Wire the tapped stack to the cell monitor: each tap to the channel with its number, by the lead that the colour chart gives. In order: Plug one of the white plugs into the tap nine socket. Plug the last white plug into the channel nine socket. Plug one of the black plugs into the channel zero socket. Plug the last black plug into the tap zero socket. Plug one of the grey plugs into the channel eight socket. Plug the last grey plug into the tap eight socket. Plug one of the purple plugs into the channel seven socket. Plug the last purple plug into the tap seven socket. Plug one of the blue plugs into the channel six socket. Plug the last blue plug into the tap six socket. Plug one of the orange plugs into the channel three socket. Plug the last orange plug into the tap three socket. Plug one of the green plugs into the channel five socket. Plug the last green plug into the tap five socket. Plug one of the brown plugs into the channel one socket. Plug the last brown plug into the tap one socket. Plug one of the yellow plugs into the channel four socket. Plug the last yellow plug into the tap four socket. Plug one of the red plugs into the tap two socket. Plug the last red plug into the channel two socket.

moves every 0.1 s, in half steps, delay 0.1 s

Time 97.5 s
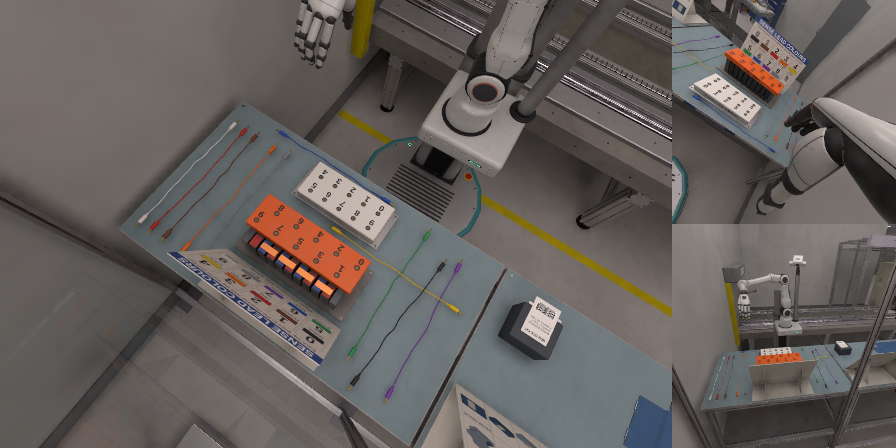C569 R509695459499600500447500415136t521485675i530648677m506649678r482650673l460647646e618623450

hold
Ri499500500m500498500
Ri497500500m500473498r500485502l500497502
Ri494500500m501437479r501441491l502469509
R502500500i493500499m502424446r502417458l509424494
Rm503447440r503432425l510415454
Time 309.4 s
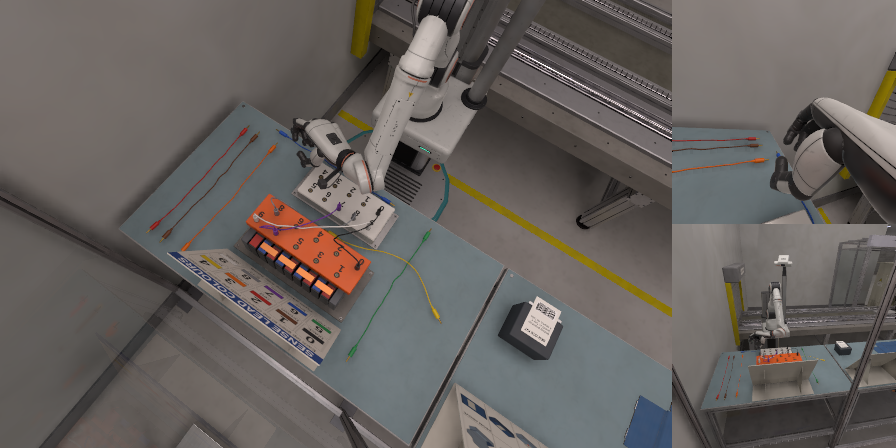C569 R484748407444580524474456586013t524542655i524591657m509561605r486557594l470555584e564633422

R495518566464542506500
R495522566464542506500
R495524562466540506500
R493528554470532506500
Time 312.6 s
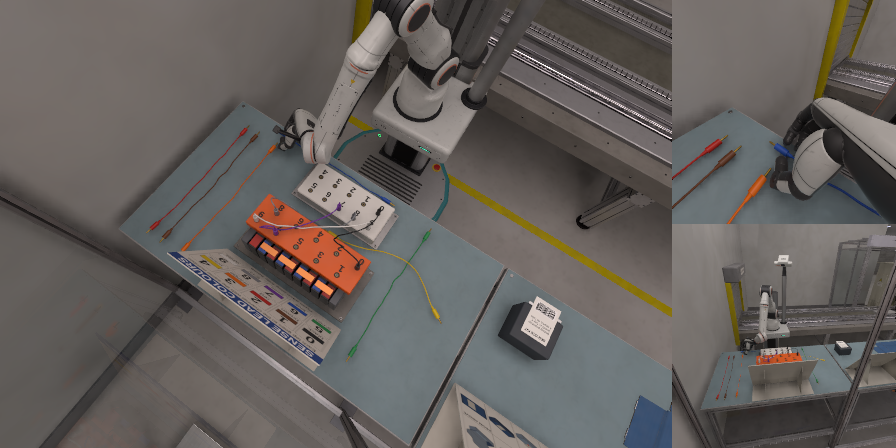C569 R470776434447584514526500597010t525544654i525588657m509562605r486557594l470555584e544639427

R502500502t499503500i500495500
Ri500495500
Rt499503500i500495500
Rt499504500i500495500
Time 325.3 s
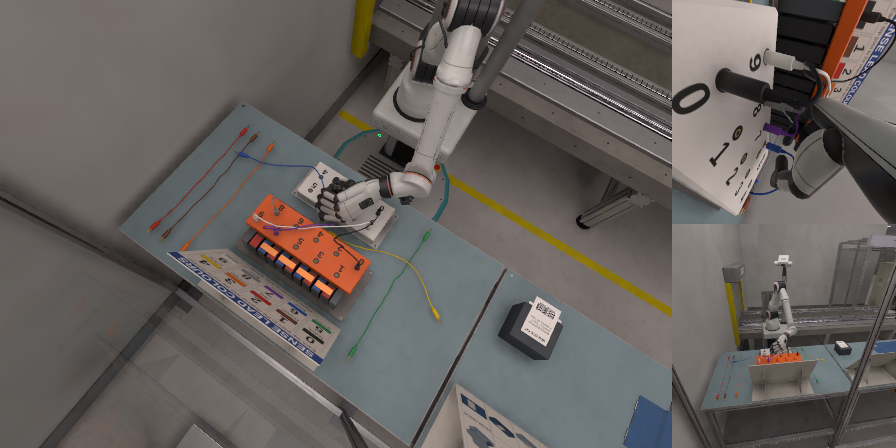C569 R504755370427544552444505417008t525545655i525588657m509562605r486557594l470555585e577632419

Rt500503500i500495500
Ri500495500
Rt500503500i501495500
Rt500504500i501494500
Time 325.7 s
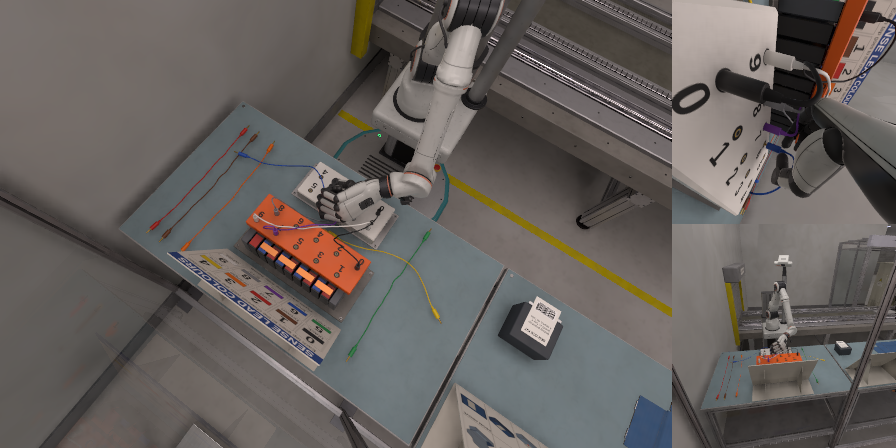C569 R504755370427544552444505417001t525549655i526581657m509562605r486557594l470555585e577632419

Rt500504500i501494500
Rt499504500i500494500
Rt500500499i500499499
Rt501504497i501495497m500500499r500500499l500501498
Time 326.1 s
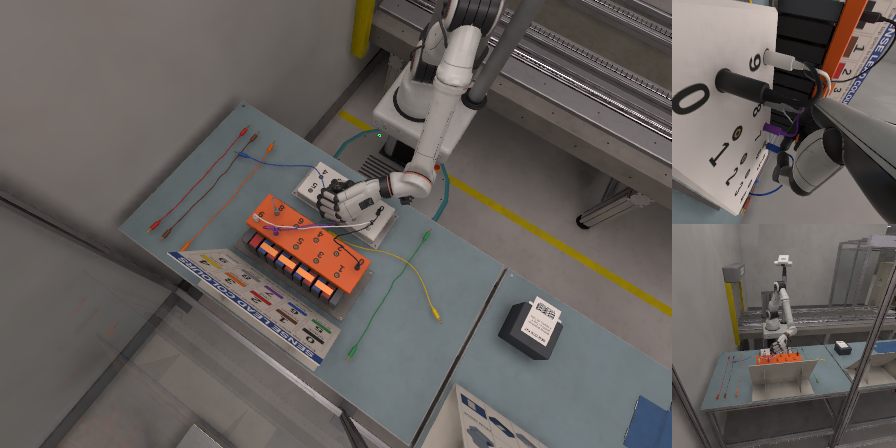C569 R504755370427544552444505417000t524552656i526577658m509562605r486557594l470555585e577632419

Rt501505497i501494497m500500497r500500497l500501497
Rt500505498m500500496r500501496l500501497
Rt500506498i501494497m500500496l500500497
Ri501494497m500500497r500501497l501500497
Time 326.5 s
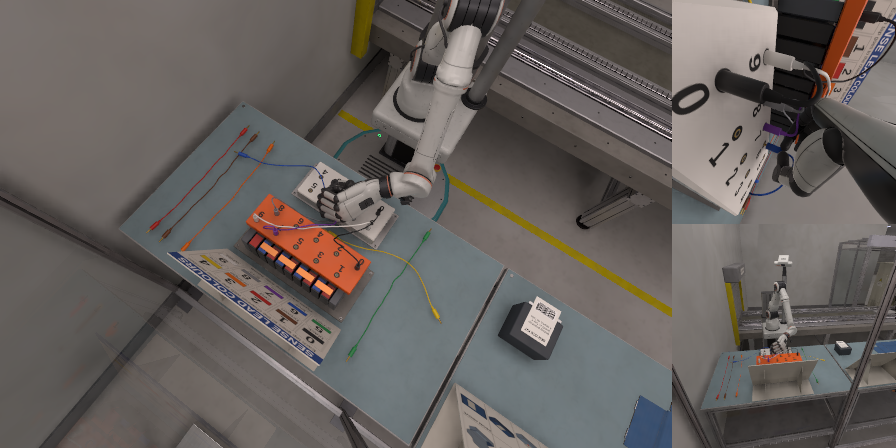C569 R504755370427544552444505417000t525552655i526576657m509562602r486558590l470556582e577632419

Rt500507497i501493496m500500497
Rr500500498l501501498
R500502502t501508496i502492495m500500498
R500506502t501509496i502491495r500500498
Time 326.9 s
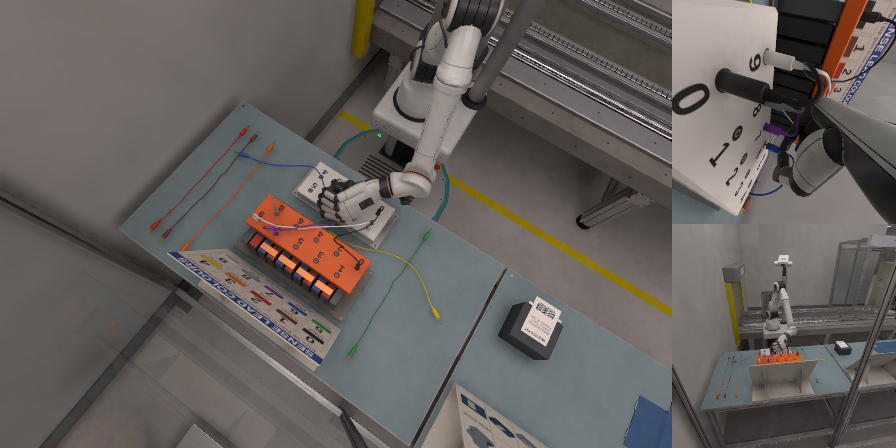C569 R504755370427544552444505417000t524552655i526576657m509562599r486558587l470557579e577632419

R500510504
R500512504t502510496i502490495m500500498r500501498l500500499
R502514504
R502516504t502511495i502489494l500500499
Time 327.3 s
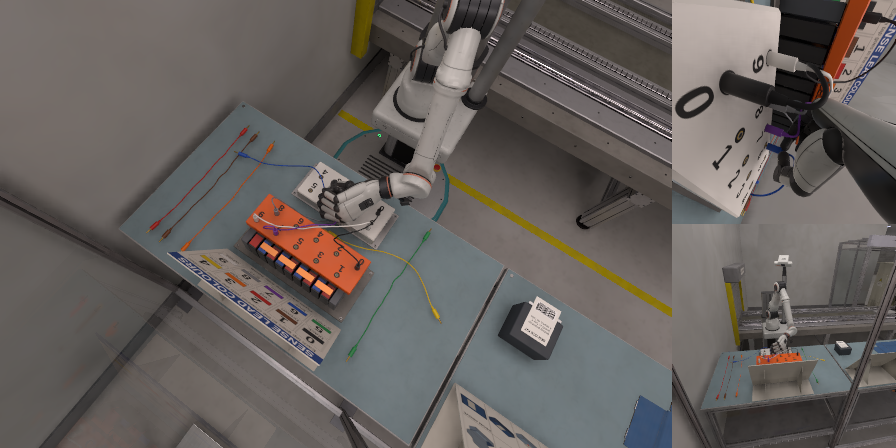C569 R504756370427544552444504417000t523553655i527576657m509562596r486559585l470557578e577633418

R500518506
R500514504t502512494i502487493m500501498r499501499l500501498
hold
Rt503513493i502486492r500501498
hold
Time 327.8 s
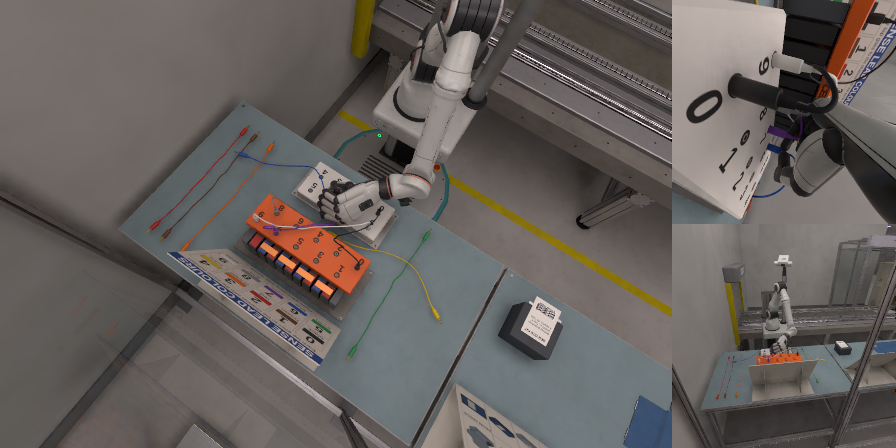C569 R504757370427544552444504417000t522553655i526576657m509563594r486560583l469558575e577633417

Rt504515493i503485492m500500498l501500499
hold
Rt504516492i503484491r499500498
Rl500501499
R502508506t503510494i501491493m500500502r500499502l501500501
R502504506t502499499i497503496m499499508l501497504
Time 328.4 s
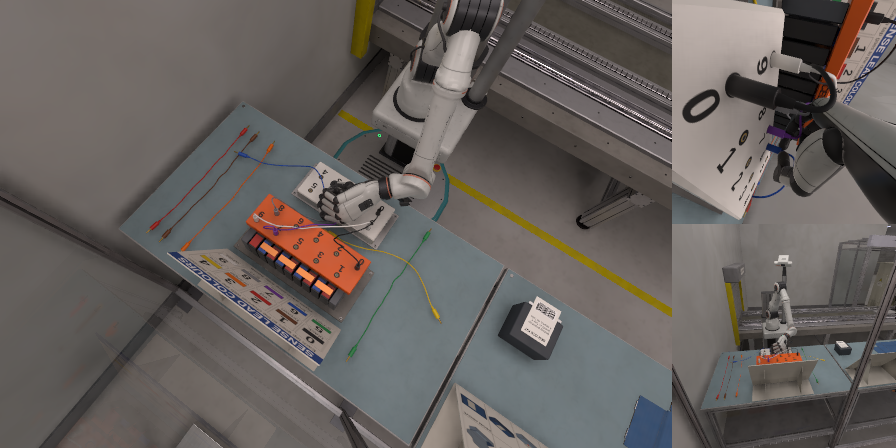C569 R504757370427544552444504417000t523552655i530577658m509563592r485560582l469559574e577633417

R502500504t501490502i496513499m499500509r500498509l502496506
Rt502489500i498514500m500500505r500500506l500498508
Rt500491500i498511501m500500503r500500505
R500500502t500497499i499503500m500500503r500500503
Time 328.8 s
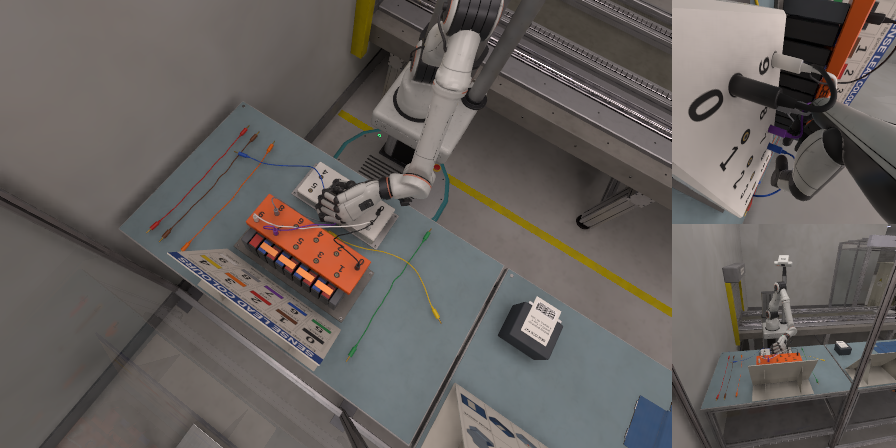C569 R504757370427544552444505417012t525543655i525590656m509562601r486558590l470555583e577633417

Rm500500503
Rt500501500i500499500m500500503r500499502
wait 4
R506494498498498500500
R514490494498496500500
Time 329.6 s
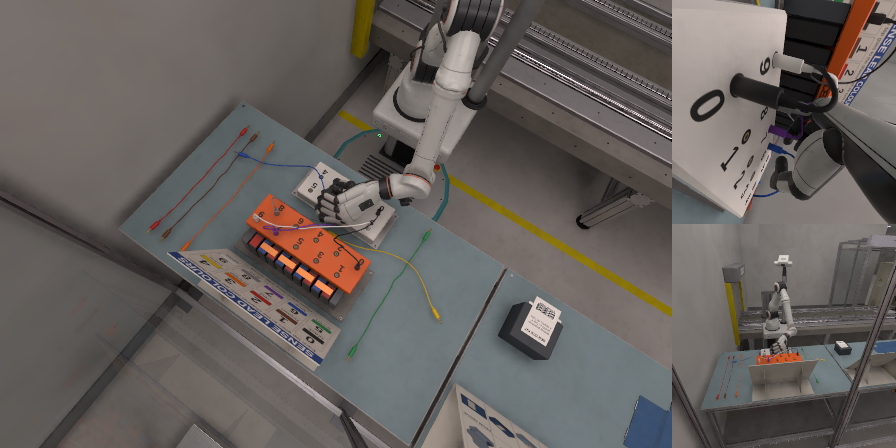C569 R504757370427544552444505417013t524543655i524591657m509562605r486557593l469555584e577633417

R522484488496494500500
R526480486492496500500
R518474492478506498500
R504472500466518494500
